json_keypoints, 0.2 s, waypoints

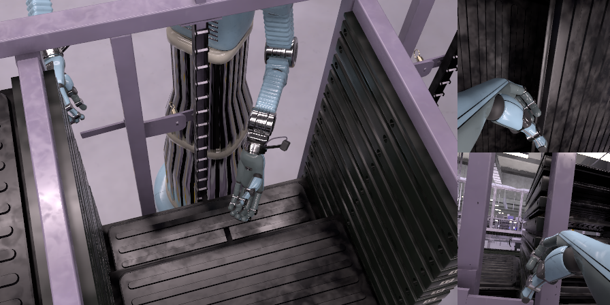R 461 -138 1232, 3 66 -75, 83 41 39, 39, tips 16 61 127, 25 117 127, 6 117 127, -11 118 122, -27 121 106. L 433 344 1080, 99 0 10, -10 -21 97, 42, tips 16 -60 128, 25 -118 127, 6 -118 127, -11 -119 122, -27 -122 106. Camera 1161 646 2614, -48 -23 -85, -48 88 3
{"right": {"points": [457.6, -216.8, 1321.8, 436.3, -149.6, 1220.4, 485.1, -125.6, 1243.2], "thumb": [16.3, 61.5, 127.1], "index": [24.8, 116.8, 127.4], "middle": [6.4, 117.2, 127.3], "ring": [-11.3, 118.5, 122.4], "little": [-27.2, 120.6, 106.1]}, "left": {"points": [314.1, 343.4, 1067.5, 430.4, 337.4, 1110.0, 436.6, 350.4, 1049.7], "thumb": [16.1, -59.8, 127.7], "index": [24.9, -118.2, 127.2], "middle": [6.4, -118.5, 127.1], "ring": [-11.2, -119.5, 122.4], "little": [-27.5, -122.1, 106.1]}}

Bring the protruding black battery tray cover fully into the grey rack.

{"right": {"points": [457.4, -200.6, 1313.1, 434.4, -142.1, 1206.7, 481.1, -113.3, 1228.9], "thumb": [16.2, 61.2, 126.8], "index": [24.8, 117.0, 127.4], "middle": [6.4, 116.9, 127.3], "ring": [-11.3, 118.3, 122.4], "little": [-27.2, 120.4, 106.1]}, "left": {"points": [291.1, 340.0, 1036.7, 410.3, 339.1, 1070.7, 411.7, 347.3, 1009.1], "thumb": [16.1, -60.5, 127.7], "index": [24.8, -118.6, 127.8], "middle": [6.4, -117.3, 127.3], "ring": [-11.2, -119.4, 122.4], "little": [-27.5, -122.0, 106.0]}}
